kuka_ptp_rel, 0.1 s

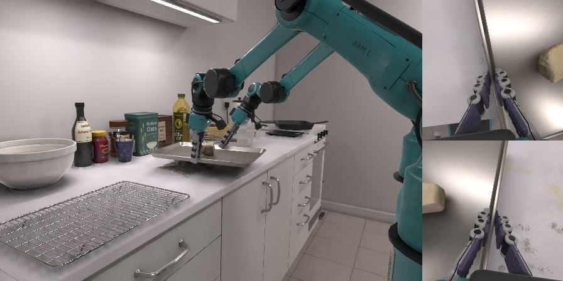R joints 28 54 123 26 72 -39, 738 -431 74, 47 23 -85, 16 -97 -17, 10. L joints -27 55 117 1 74 39, 702 -171 73, 24 -14 -96, 18 -97 18, 9. Torso joints 220. Camera 125 666 308, 52 -84 -17, -85 -53 1

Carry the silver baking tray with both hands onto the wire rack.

R: PTP_REL {A1 -1.77, A2 -1.50, A3 1.72, A4 -0.34, A5 -1.17, A6 1.91}
R: GRIP(0.0)
L: PTP_REL {A1 1.95, A2 -1.27, A3 1.15, A4 0.67, A5 0.10, A6 -2.35}
L: GRIP(0.0)
